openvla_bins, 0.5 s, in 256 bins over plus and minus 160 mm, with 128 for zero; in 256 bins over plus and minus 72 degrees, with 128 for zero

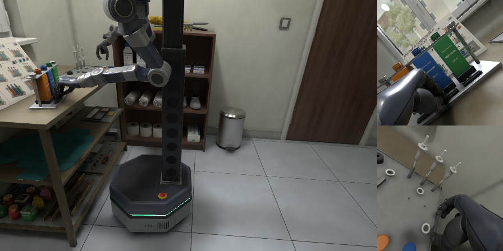R -650 -514 1755, -5 89 45, -97 -15 18, 39, tips 15 20 124, 23 74 125, 6 74 125, -10 40 66, -21 39 59. L -637 -156 1155, -62 70 35, 79 55 28, 0, tips 12 -48 121, 21 -49 125, 4 -53 127, -12 -47 121, -28 -49 110. Base. Camera 1199, 5 -89 -45

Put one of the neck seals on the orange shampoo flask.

127 160 142 128 128 128 103 128 128 128 128 128 128 128 128 128 128 128 128 128 128 128 128 128 128 128 128 128 0 128 128 128 128 128 128 128 128 128 128 128 128 128 128 128 128 128 128
